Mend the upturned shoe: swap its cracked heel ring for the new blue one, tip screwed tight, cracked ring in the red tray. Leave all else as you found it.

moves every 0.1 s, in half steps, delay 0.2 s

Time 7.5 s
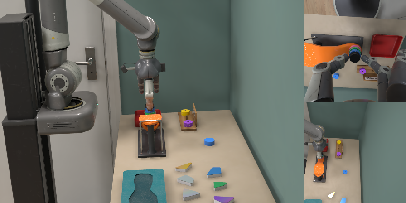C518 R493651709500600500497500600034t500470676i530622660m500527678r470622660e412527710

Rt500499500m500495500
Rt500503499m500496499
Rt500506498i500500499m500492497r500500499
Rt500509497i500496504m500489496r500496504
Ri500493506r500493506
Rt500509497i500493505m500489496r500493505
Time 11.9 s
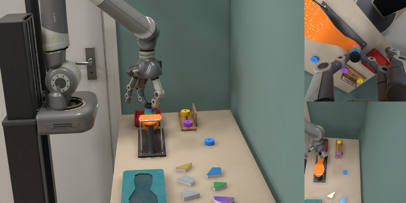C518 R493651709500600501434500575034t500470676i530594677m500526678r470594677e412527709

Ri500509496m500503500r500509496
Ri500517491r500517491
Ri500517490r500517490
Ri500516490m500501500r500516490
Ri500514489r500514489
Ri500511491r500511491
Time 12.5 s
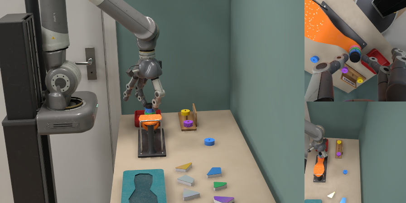C518 R493651709500600501434500575038t500468676i530613666m500529678r470613666e412527709

hold
hold
R500500500500514500500
R500500500500538500500i500501499r500501499
R500500498500556500500
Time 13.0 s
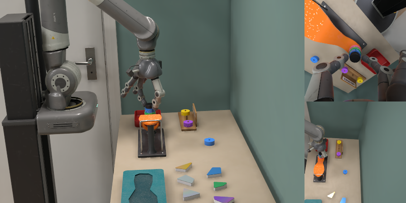C518 R493651709500600501437500578039t500468676i530624658m500530678r470624658e412527709

R500500498500560500500
R500500500500560500500
R500500502500560500500
R500500500500560500500
R500500498500560500500
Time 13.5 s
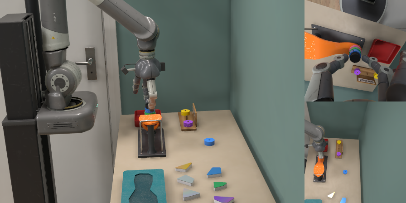C518 R493651709500600500488500599039t500468676i530624657m500530678r470624657e412527710

R500500500500560500500
R500500500500560500500
R500498500500560500500
R500498500500560500500
R500500500500560500500
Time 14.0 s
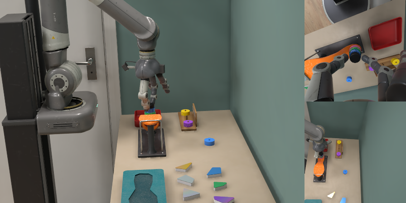C518 R494651709500600500545500589039t500468676i530624657m500530678r470624657e412527710

R500500500502558500500
R500500498502560498500
R498500498500560500500
R498500500500560500500
R500500502500560500500
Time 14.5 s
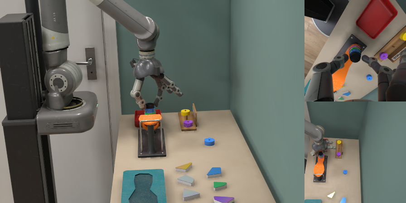C518 R494651709501600500587499550039t500468676i530624657m500530678r470624657e411527711

R500500500500560500500
R500500500500560500500
R502500500500558500500
R500500500500558500500
R500500500500560500500
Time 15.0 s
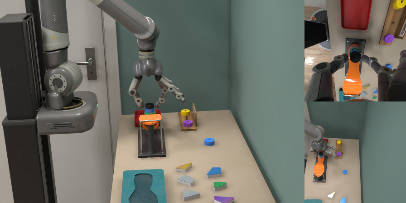C518 R494651709501600500600499494039t500468676i530624657m500530678r470624657e411527711

R500500502500560500500
R500500500500560500500
R500500500500560500500
R500500500500560500500
R500500500500546500500
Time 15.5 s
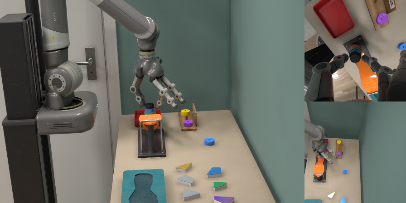C518 R494651709500600499580499440039t500468676i530624657m500530678r470624657e412527712

hold
R500500500500504500500
hold
hold
hold
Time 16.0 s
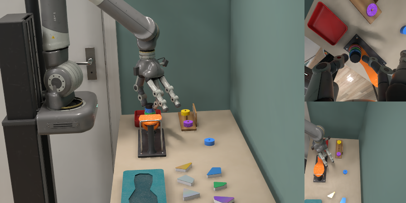C518 R494651709500600499566499425039t500468676i530624657m500530678r470624657e412527712

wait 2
Rt500506500m500495500
hold
Rt500506500m500495500
Rt500506500m500495500
Rt500503499i500499501m500496499r500499501
Rt500505498i500496504m500492497r500496504
Rt500508497i500493506m500488496r500493506
Ri500493506m500488496r500493506
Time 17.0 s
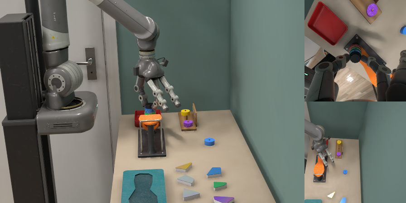C518 R494651709500600499566499425029t500473677i530624657m500526679r470624657e412527712

Rt500509497i500492506m500487496r500492506
Ri500492506r500492506
Ri500492506r500492506
Ri500492505r500492505
Ri500492505r500492505
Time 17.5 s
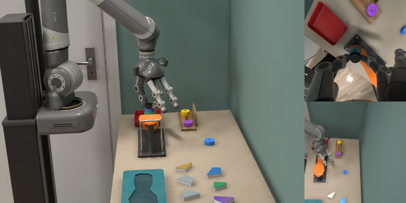C518 R494652709500600499566499425028t500474676i530613667m500525678r470613667e412527712

Ri500493504r500493504
Ri500493504r500493504
hold
hold
R500498498500482500500i500497501r500497501
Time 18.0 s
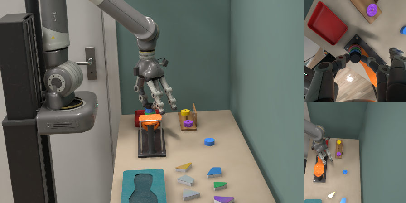C518 R494652709500600499566499425028t500474676i530601674m500525678r470601674e412527712

R500498498500450500500
R500498500500430500500i500497501r500497501
R500498500500422500500i500497501r500497501
R500498500500422500500
R500498500500422500500
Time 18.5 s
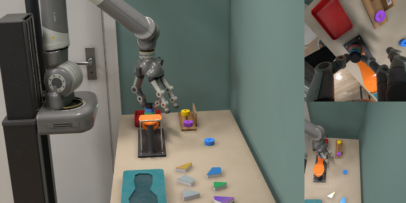C518 R494651709500600499590499456028t500474676i530597675m500525678r470597675e412527711

R500498498500422500500
R500498498500422500500
R500498500500422500500
R500498500500422500500
R500498500500422500500
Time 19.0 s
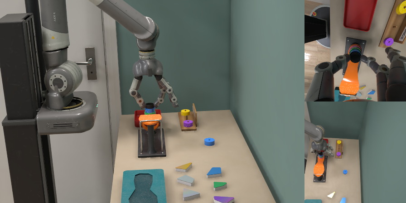C518 R494651709501600500596499530028t500474676i530595676m500525678r470595676e411527710

R500498500500424500500
R500498500500424500500
R500498498500422500500
R500498500500422500500
R500498500500422500500
